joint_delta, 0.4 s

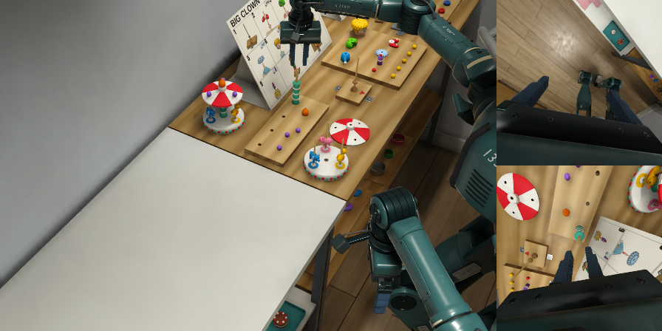R joints 92 69 -89 60 -91 93 -101, 476 -572 160, 0 0 -100, 100 5 0, 24. L joints 94 63 -73 127 -76 105 -114, 340 240 242, 0 0 -100, 0 -100 0, 110. Torso joints 356. Base. Camera 541 959 1261, 4 -71 -71, -100 -5 -1

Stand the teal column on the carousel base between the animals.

R485501498498503483496500 L500499500500500500500500 B500500500
